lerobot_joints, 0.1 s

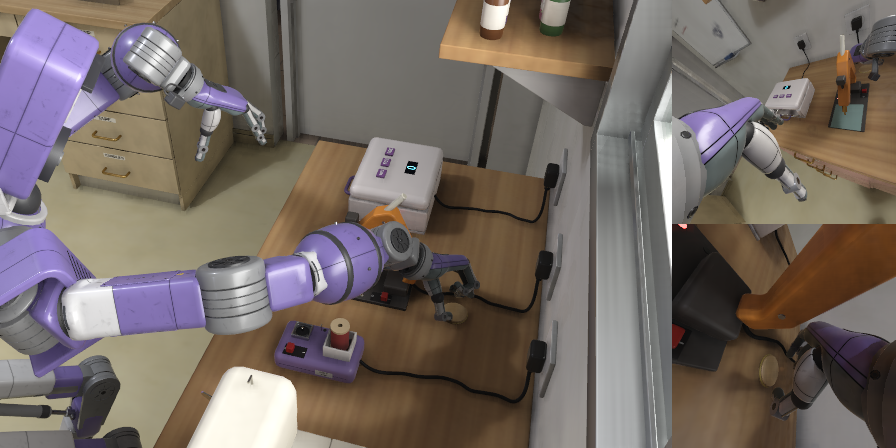R joints -34 144 49 61 -107 36 -168, 770 -370 24, 21 -55 -81, 94 35 1, 36, tips 15 12 112, 15 82 113, 6 43 74, -10 40 66. L joints 144 17 -61 103 73 -115 77, 497 -7 244, 0 0 -100, -100 0 0, 96, tips 15 12 123, 21 -106 124, 4 -106 125, -13 -107 122. Torso joints 231. Camera 173 -974 947, 37 65 -66, 88 -48 1
{"right_j1.pos": -33.8, "right_j2.pos": 143.8, "right_j3.pos": 49.0, "right_j4.pos": 61.3, "right_j5.pos": -107.0, "right_j6.pos": 35.9, "right_j7.pos": -168.4, "right_grip.pos": 37, "right_thumb_x.pos": 15.4, "right_thumb_y.pos": 12.0, "right_thumb_z.pos": 112.1, "right_index_x.pos": 15.3, "right_index_y.pos": 81.6, "right_index_z.pos": 113.3, "right_middle_x.pos": 5.9, "right_middle_y.pos": 43.5, "right_middle_z.pos": 74.4, "right_ring_x.pos": -10.1, "right_ring_y.pos": 40.3, "right_ring_z.pos": 66.1, "left_j1.pos": 143.7, "left_j2.pos": 17.0, "left_j3.pos": -61.2, "left_j4.pos": 102.9, "left_j5.pos": 73.4, "left_j6.pos": -115.1, "left_j7.pos": 77.0, "left_grip.pos": 100, "left_thumb_x.pos": 15.0, "left_thumb_y.pos": 12.0, "left_thumb_z.pos": 123.1, "left_index_x.pos": 21.1, "left_index_y.pos": -105.7, "left_index_z.pos": 124.2, "left_middle_x.pos": 4.0, "left_middle_y.pos": -106.2, "left_middle_z.pos": 125.3, "left_ring_x.pos": -12.5, "left_ring_y.pos": -106.9, "left_ring_z.pos": 121.5, "t1.pos": 230.9}

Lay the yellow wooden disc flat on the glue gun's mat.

{"right_j1.pos": -35.7, "right_j2.pos": 144.1, "right_j3.pos": 49.4, "right_j4.pos": 59.7, "right_j5.pos": -105.0, "right_j6.pos": 34.6, "right_j7.pos": -168.7, "right_grip.pos": 37, "right_thumb_x.pos": 15.5, "right_thumb_y.pos": 12.1, "right_thumb_z.pos": 112.1, "right_index_x.pos": 15.3, "right_index_y.pos": 81.7, "right_index_z.pos": 113.3, "right_middle_x.pos": 5.9, "right_middle_y.pos": 43.5, "right_middle_z.pos": 74.5, "right_ring_x.pos": -10.1, "right_ring_y.pos": 40.3, "right_ring_z.pos": 66.0, "left_j1.pos": 143.7, "left_j2.pos": 17.0, "left_j3.pos": -61.2, "left_j4.pos": 102.9, "left_j5.pos": 73.4, "left_j6.pos": -115.1, "left_j7.pos": 77.0, "left_grip.pos": 100, "left_thumb_x.pos": 15.0, "left_thumb_y.pos": 12.0, "left_thumb_z.pos": 123.1, "left_index_x.pos": 21.1, "left_index_y.pos": -105.7, "left_index_z.pos": 124.2, "left_middle_x.pos": 4.0, "left_middle_y.pos": -106.2, "left_middle_z.pos": 125.3, "left_ring_x.pos": -12.5, "left_ring_y.pos": -106.9, "left_ring_z.pos": 121.5, "t1.pos": 230.7}
